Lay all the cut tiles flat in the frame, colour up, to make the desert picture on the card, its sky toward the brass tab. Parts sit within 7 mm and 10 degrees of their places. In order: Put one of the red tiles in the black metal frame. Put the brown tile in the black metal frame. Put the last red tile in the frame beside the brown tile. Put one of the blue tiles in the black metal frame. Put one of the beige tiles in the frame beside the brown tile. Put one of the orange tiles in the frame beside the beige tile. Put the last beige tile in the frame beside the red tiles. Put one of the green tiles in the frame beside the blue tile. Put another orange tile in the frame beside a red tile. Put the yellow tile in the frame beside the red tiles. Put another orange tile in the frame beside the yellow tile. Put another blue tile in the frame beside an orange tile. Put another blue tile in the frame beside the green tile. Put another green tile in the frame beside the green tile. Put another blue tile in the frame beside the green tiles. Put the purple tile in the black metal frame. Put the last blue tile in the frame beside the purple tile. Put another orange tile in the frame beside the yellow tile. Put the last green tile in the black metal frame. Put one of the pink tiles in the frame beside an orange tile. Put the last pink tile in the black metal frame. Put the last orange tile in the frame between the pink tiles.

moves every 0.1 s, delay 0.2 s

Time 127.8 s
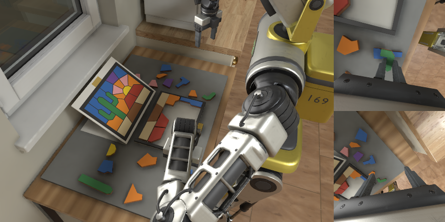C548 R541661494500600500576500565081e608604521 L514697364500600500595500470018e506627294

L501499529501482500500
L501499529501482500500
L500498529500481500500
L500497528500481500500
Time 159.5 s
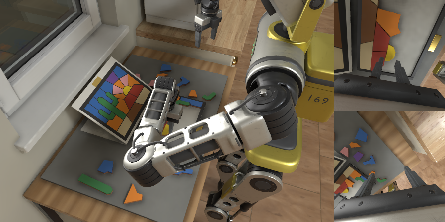C548 R541661494500600500576500565081e608604521 L499695402500600500594500467031e490635330

L481499457500499500508
L482500457
L484501458499499500508
L484502458e515483467
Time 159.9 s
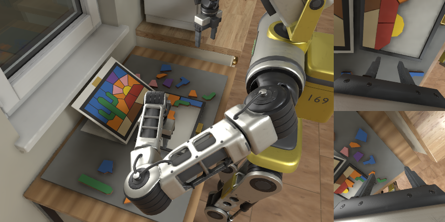C548 R541661494500600500576500565081e608604521 L492694384500600501594500467047e494629312

L483503458500499500508
L483503457
L483503456
L484505459499499500500
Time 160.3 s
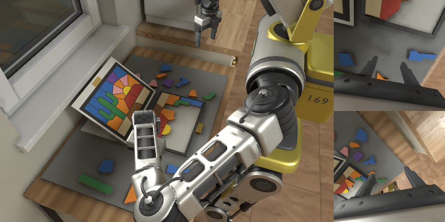C548 R541662494500600500576500565081e608604521 L486695367500600500595500468063e501622297

L485507463
L488508472
L492508481
L495507490500500500500
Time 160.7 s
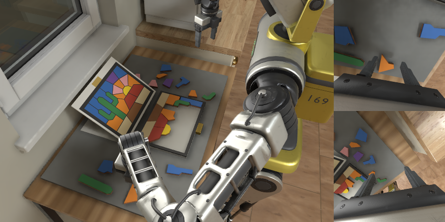C548 R541661494500600500576500565081e608604521 L479697348500600500595500469063e509617287

L498506495
hold
hold
hold
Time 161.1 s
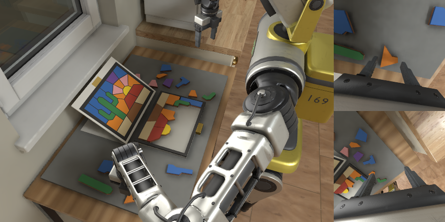C548 R541661494500600500576500565081e608604521 L476700342500600500595500469063e511617285

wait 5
L500502501
L501504501
L501505500
L500505500
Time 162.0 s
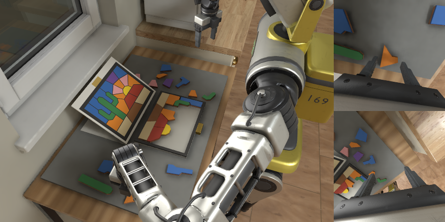C548 R541661494500600500576500565081e608604521 L476700342500600500595500469063e511617286

L500505500
L500505500
L500505500
L500504500
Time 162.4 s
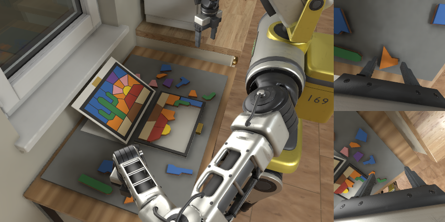C548 R541661494500600500576500565081e608604521 L476703342500600500595500469063e511618286

hold
hold
hold
L501501500500500500497
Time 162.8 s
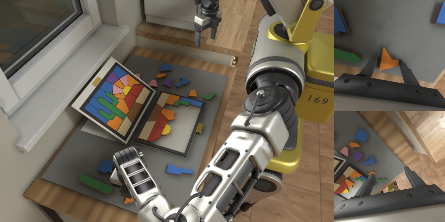C548 R541661494500600500576500565081e608604521 L476704342500600500595500469063e510618286

hold
L500500500500500500497
hold
L500500500500500500497
L500500500
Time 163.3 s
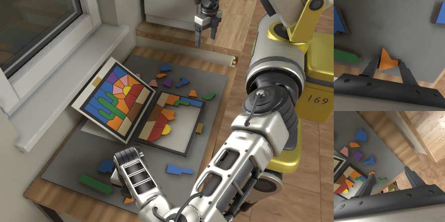C548 R541661494500600500576500565081e608604521 L477704342500600500595500469057e510618286

L500500500500500500497
hold
L500500500500500500497
hold
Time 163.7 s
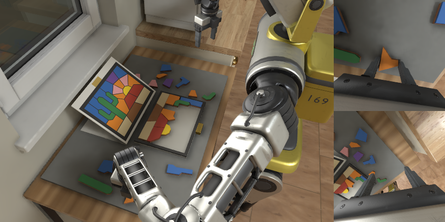C548 R541661494500600500576500565081e608604521 L477704342500600500595500469051e510618286

L500500500500500500497
hold
hold
L500500500500500500497
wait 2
L500493500
L501487501
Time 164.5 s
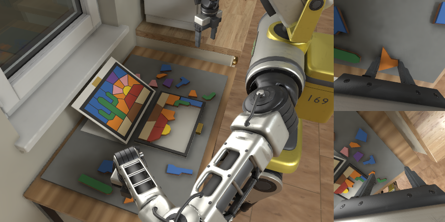C548 R541661494500600500576500565081e608604521 L477704342500600500595500469049e510618286

L503484506500498500500
L506485513500495500500
L508488518500489500500
L509492521500485500500
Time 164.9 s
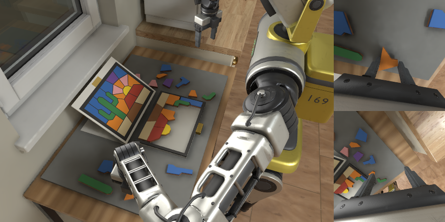C548 R541661494500600500576500565081e608604521 L478699344500600500596500471049e511617286

L510495522500483500500
L509496521500481500500e490504511
L509497520500481500500
L509498520500481500500
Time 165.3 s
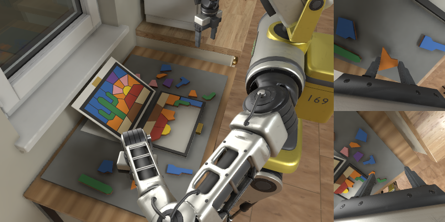C548 R541661494500600500576500565081e608604521 L481696353500600500600500493049e508619288

L509498520500481500500
L508498519500481500500
R500500500 L508498518500481500500
L509499517500482499500
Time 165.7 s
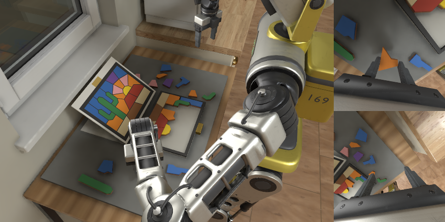C548 R541661494500600500576500565081e608604521 L485695361500600500598500522049e504621293

L509499518500482500500
L508499518500481500500
L507499519500481500500
L507500519500481500500
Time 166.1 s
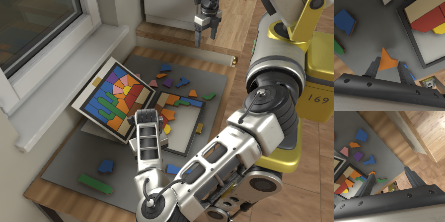C548 R541661494500600500576500565081e608604521 L489694369500600500588500548049e501625299

L508501519500481500500
L508502519500481500500
L509501520500481500500e493508517
L510501520500481500500
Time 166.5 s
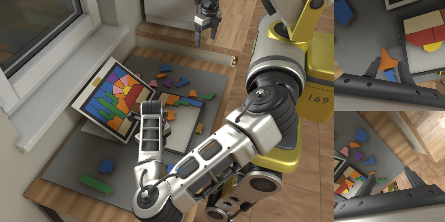C548 R541661494500600500576500565081e608604521 L492694377500600500571500571049e498630305

L510501521500482500500
L510502522500482500500
L509503520500484500500
L508503517500488500500
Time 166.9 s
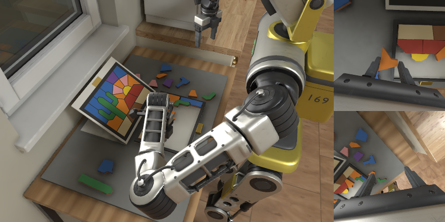C548 R541661494500600500576500565081e608604521 L496695386500600500549500587049e495634313

L507503515501493500500
L507505513500496500500
L505506509
L502505505
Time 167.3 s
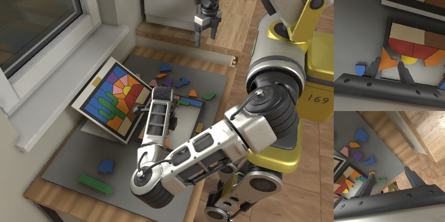C548 R541661494500600500576500565081e608604521 L499696394500600500534500594049e495639321

L501503502
hold
hold
hold
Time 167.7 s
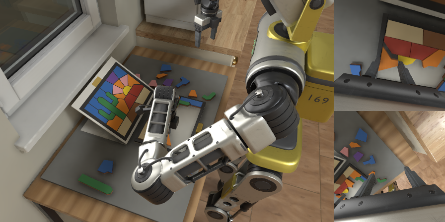C548 R541661494500600500576500565081e608604521 L500698395500600500533500594049e495641324

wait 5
L500501499
L500502499501500501500
L500503499
L500503500500500500500
L499503500
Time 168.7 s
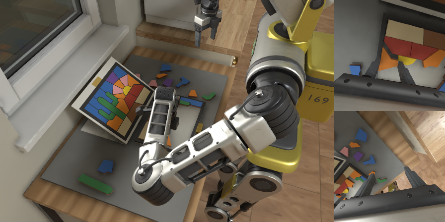C548 R541661494500600500576500565081e608604521 L500699395500600500533500594049e495641323

L500502500
L501502500
L501502500
hold
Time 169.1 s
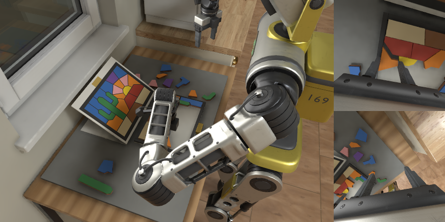C548 R541661494500600500576500565081e608604521 L500700395500600500534500594049e495641323

hold
L499500500
L497500501
L496500501
L496499501
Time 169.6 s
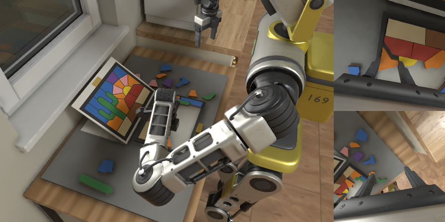C548 R541661494500600500576500565081e608604521 L500701395500600500534500594049e495641323

L496499501
L497500501
hold
L499500501
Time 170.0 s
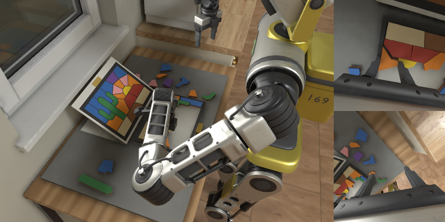C548 R541661494500600500576500565081e608604521 L498700396500600500533500594049e495641323

hold
hold
hold
hold
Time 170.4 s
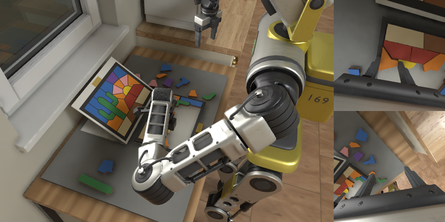C548 R541661494500600500576500565081e608604521 L498701396500600500533500594049e495641324

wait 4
L501499500
hold
L500500500500500500507
hold
hold
hold
